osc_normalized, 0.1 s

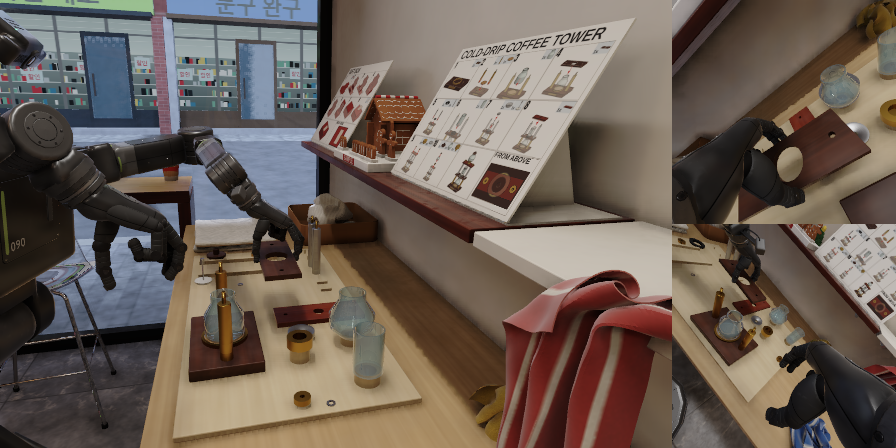R 362 -180 1034, 0 1 -100, 82 57 0, 63, tips 15 8 125, 24 85 126, 6 86 126, -10 40 66, -22 39 59. L 500 222 921, 1 -1 -100, -96 -28 -1, 75, tips 15 -1 125, 23 -91 125, 6 -91 125, -10 -42 56, -22 -42 51. Base. Camera 642 -770 1281, 0 96 -27, 100 1 2

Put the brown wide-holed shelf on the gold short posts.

[0.000, 0.000, 0.000, 0.000, 0.000, 0.000, -0.31, 0.000, 0.000, 0.000, 0.000, 0.000, 0.000, 0.000, 0.000, 0.000, 0.000, 0.000, 0.000, 0.000, 0.000, 0.000, -0.064, -0.136, 0.081, -0.016, -0.002, -0.001, -0.24, 0.000, 0.000, 0.000, 0.000, 0.000, 0.000, 0.000, 0.000, 0.000, 0.000, 0.000, 0.000, 0.000, 0.000, 0.000, 0.000, 0.000, 0.000]
